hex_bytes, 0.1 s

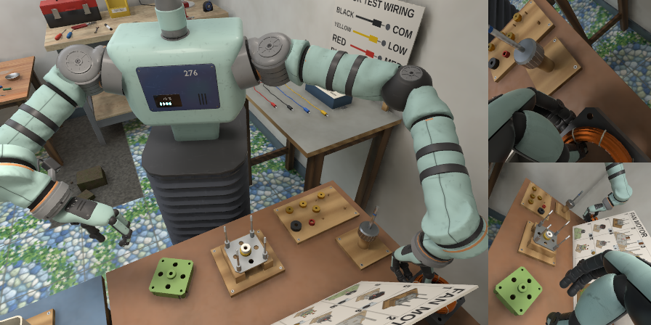R -271 462 325, 0 100 0, 100 0 -7, 30, tips 13 18 104, 20 61 105, 5 61 105. L 320 599 289, 26 88 -39, 49 -47 -73, 14, tips 13 -28 103, 20 -53 105, 6 -54 105. Base. Camera 664, -3 66 75, 100 5 0

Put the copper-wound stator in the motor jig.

8008008008008008009EF800800800800800800800800800800800800800800800FE2800800800800800800800800800800800800
